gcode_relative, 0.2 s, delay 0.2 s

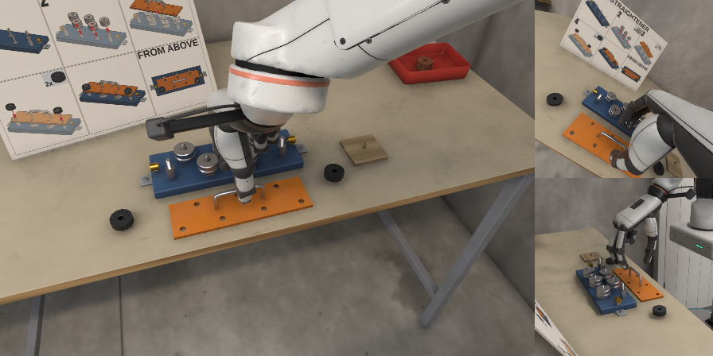R 552 248 76, 1 0 -100, 100 -8 1, 53, tips 21 28 177, 34 102 178, 8 102 178, -14 57 94, -30 56 85. Camera 139 359 507, 65 -25 -72, -36 -93 0

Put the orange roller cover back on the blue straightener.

G91 G1 X-0.7 Y-0.3 Z-5.7 A0.0 B0.0 C0.0 S32.4
M100 (thumb) 0.0 -1.7 0.1
M100 (index) 0.1 2.7 0.1
M100 (middle) 0.0 2.9 0.1
